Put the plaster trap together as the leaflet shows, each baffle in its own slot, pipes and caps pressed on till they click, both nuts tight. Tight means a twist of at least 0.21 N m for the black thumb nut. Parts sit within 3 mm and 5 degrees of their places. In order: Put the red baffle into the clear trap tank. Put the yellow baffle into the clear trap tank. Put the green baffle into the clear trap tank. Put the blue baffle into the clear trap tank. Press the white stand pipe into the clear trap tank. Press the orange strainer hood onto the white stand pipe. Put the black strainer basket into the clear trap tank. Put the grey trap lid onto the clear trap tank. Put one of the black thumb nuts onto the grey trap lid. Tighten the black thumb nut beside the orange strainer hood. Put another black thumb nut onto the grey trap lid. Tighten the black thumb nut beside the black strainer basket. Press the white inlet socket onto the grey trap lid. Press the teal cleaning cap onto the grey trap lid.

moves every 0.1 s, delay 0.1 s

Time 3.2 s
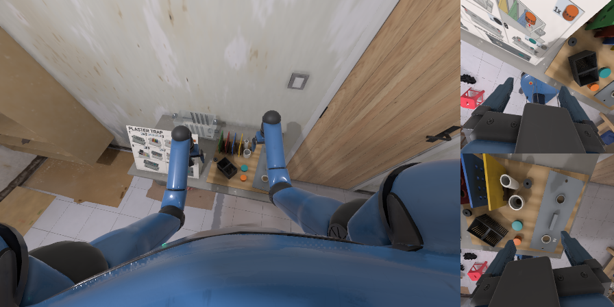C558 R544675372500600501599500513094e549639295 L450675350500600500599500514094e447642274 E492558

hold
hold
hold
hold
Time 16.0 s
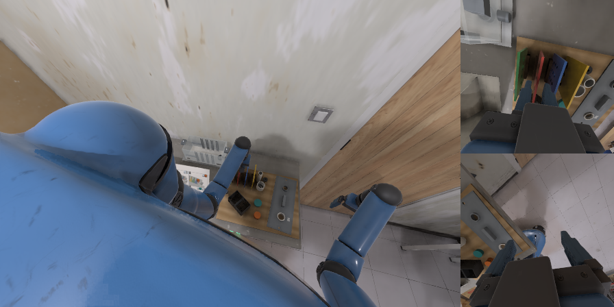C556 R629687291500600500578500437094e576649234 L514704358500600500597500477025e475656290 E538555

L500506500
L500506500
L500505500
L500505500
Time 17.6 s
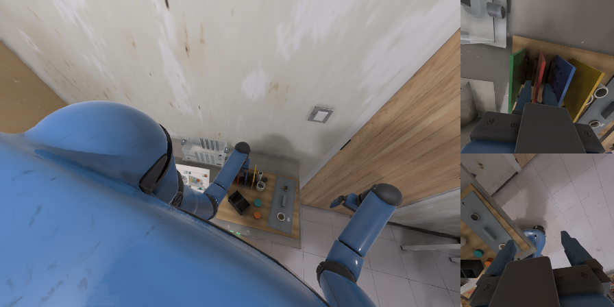C556 R629687291500600500578500437094e576649234 L515713358500600500597500476025e475656289 E538555

hold
hold
hold
hold
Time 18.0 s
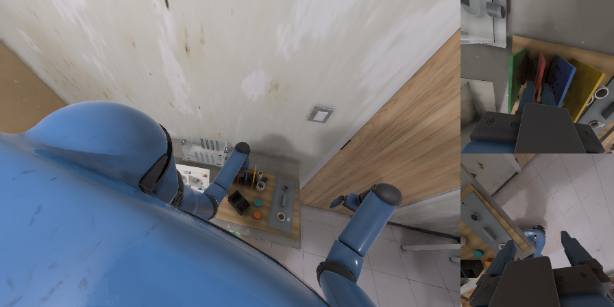C556 R629687291500600500578500437094e576649234 L515714358500600500597500476011e475656289 E538555

hold
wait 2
L500499500500500499515
L500499500500500499510
L499500500500500500500
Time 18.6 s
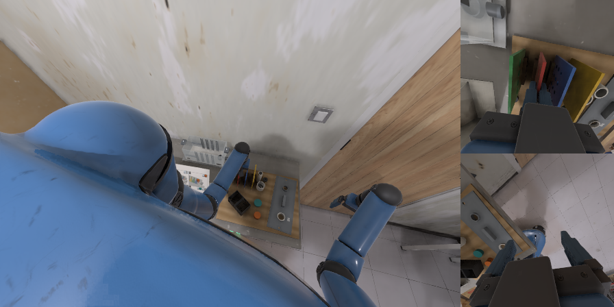C556 R629687291500600500578500437094e576649234 L515714358500600500597500476008e475656289 E538555

hold
hold
L500500499
L500501499
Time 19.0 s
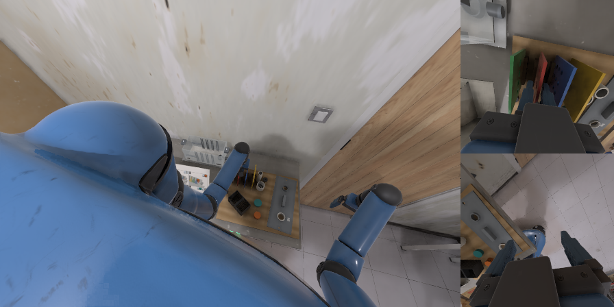C556 R629687291500600500578500437094e576649234 L514714358500600500597500476018e475656289 E538555

L500503500
L500505500
L500506500
L500506500
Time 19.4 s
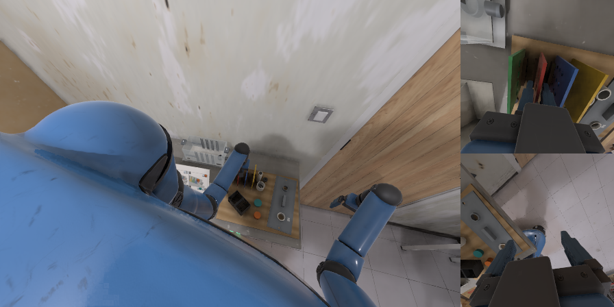C556 R629687291500600500578500437094e576649234 L514715358500600500597500476018e475656289 E538555

L500505500
L500505500
L500504500
L500503500
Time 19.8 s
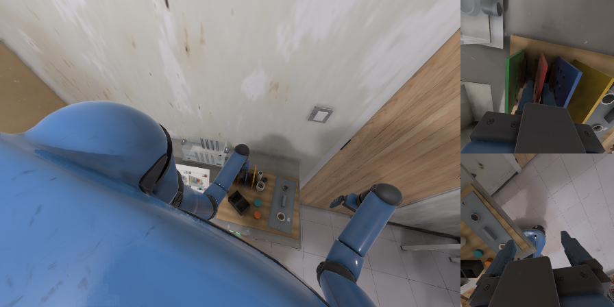C556 R629687291500600500578500437094e576649234 L514718358500600500597500476018e475656289 E538555

hold
hold
L500500500500500500481
hold
hold
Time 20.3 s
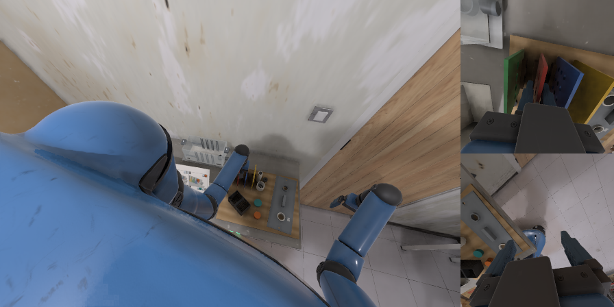C556 R629687291500600500578500437094e576649234 L515719358500600499597500476017e475656289 E538555

hold
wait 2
L500499500
L500498500
L500495499
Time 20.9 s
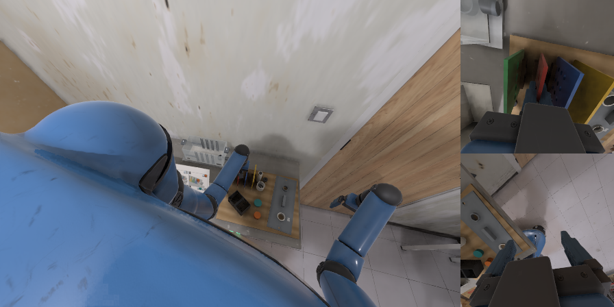C556 R629687291500600500578500437094e576649234 L515719358500600499597500476009e475656289 E538555

L500491499
L500487499
L500483500
L500480500
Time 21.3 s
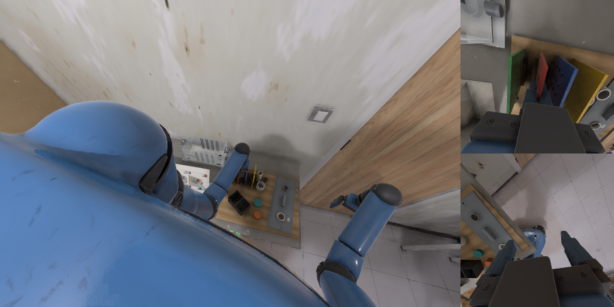C556 R629687291500600500578500437094e576649234 L515714358500600500597500476009e475656289 E538555

L500478502
L501476505
L501475509
L502474515501499500500
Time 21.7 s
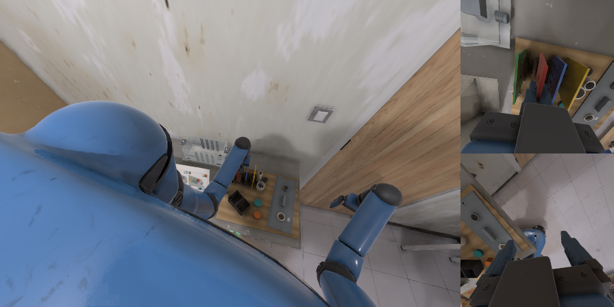C556 R629687291500600500578500437094e576649234 L515704360500600500597500476009e475655290 E538555

L503472521
L502471524501500500500
L502470525501500500500
L500472525501500500500
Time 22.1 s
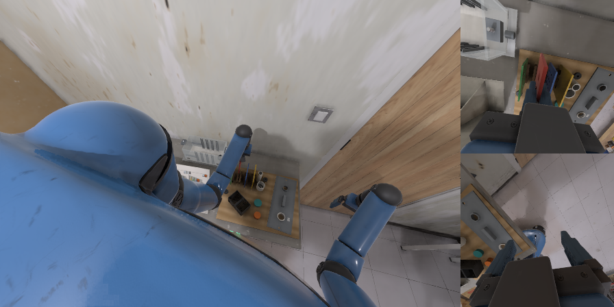C556 R629687291500600500578500437094e576649234 L516690371501600501597500477009e480652301 E538555

L497474525
L491479525
L484485525
L478490525
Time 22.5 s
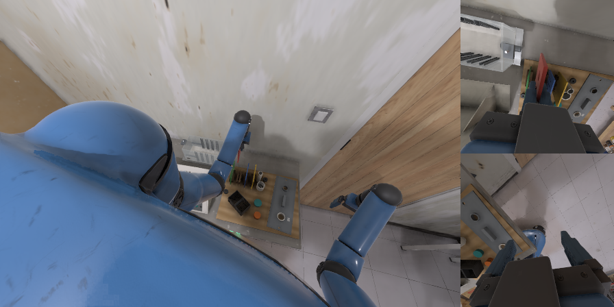C556 R629687291500600500578500437094e576649234 L512681382501600502597500477009e482647311 E538555

L472493523499499500500
L468496520
L465498517499500501500
L464499514
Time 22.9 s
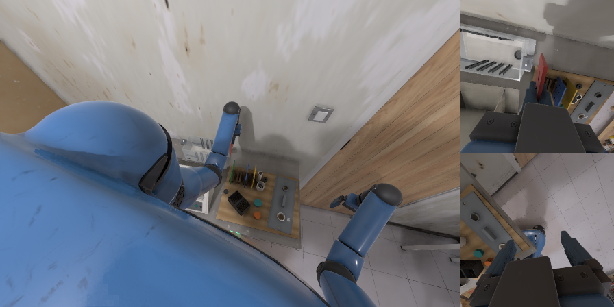C556 R629687291500600500578500437094e576649234 L498679391500600500597500478009e478644318 E538555

L463500512
L462500511500500500500
L462500510
L462500510
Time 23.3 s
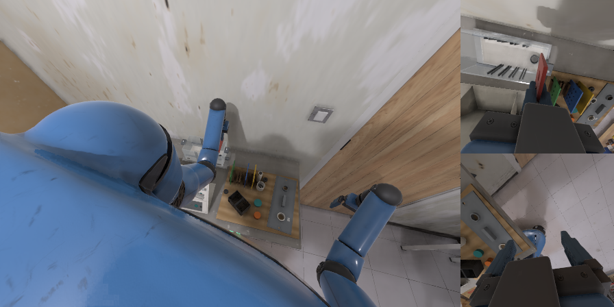C556 R629687291500600500578500437094e576649234 L484679396500600499597500478009e473644320 E538555

L462500510
L462500510
L462500510
L464500509
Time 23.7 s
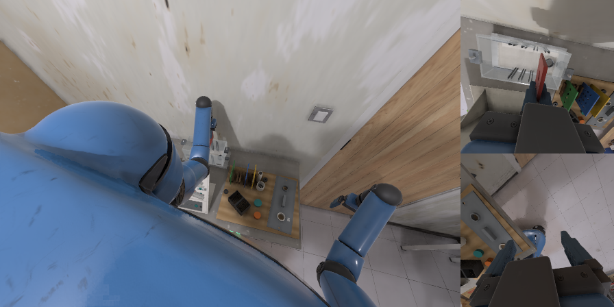C556 R629687291500600500578500437094e576649234 L467680401500600499597500478009e466642323 E538555

L466501508
L471503507
L476505506
L482506504
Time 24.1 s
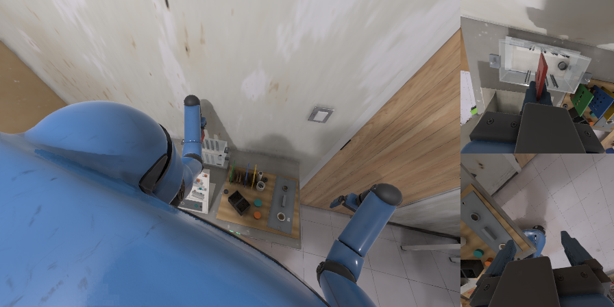C556 R629687291500600500578500437094e576649234 L453681405500600499597499478009e460639327 E538555

L487507503
L491506502
L495504501
L498502500
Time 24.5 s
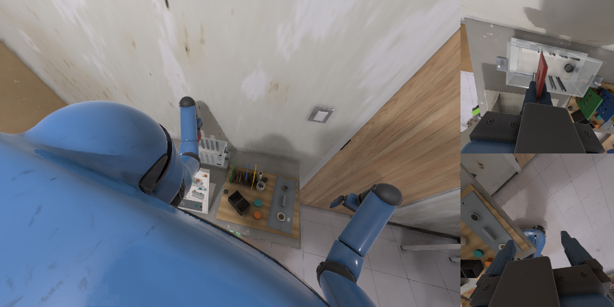C556 R629687291500600500578500437094e576649234 L447684406500600500597500478009e458638328 E538555

hold
hold
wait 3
L500500500
L499501500
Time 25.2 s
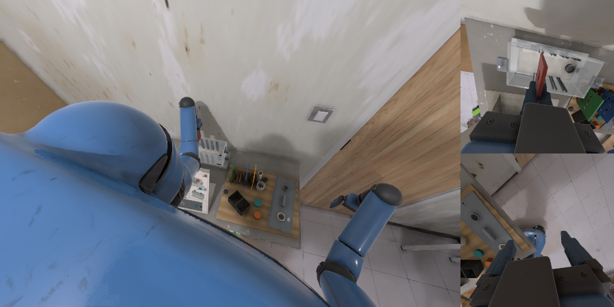C556 R629687291500600500578500437094e576649234 L447685406500600500597500478009e457638328 E538555

L499503500
L500504500
L500504499
L500504499
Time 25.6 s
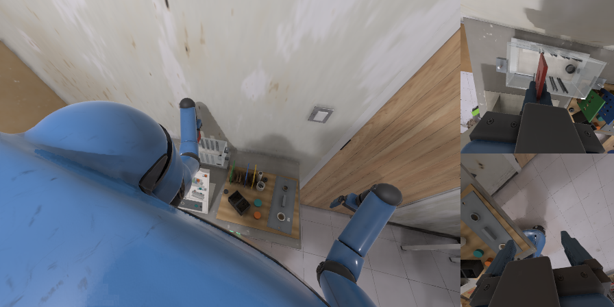C556 R629687291500600500578500437094e576649234 L447686406500600500597500478009e457639328 E538555

L500504500
L500504500
L500504500
L500505499
